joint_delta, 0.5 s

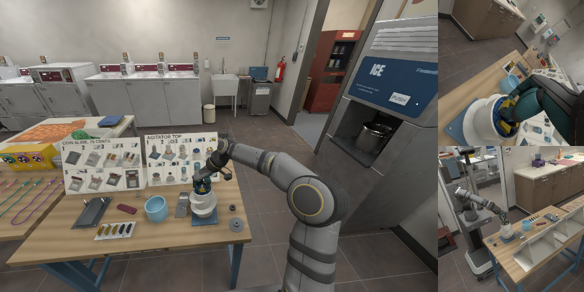R joints 35 33 59 90 8 59 -77, 471 172 208, 1 -1 -100, 0 100 -1, 8, tips 13 24 104, 13 52 105, 6 38 52. Torso joints 526. Base. Camera 28 149 718, 82 -9 -56, -11 -99 0

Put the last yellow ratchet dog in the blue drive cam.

R509491503518505482499492t501510497i502491497m500500501 B500500500
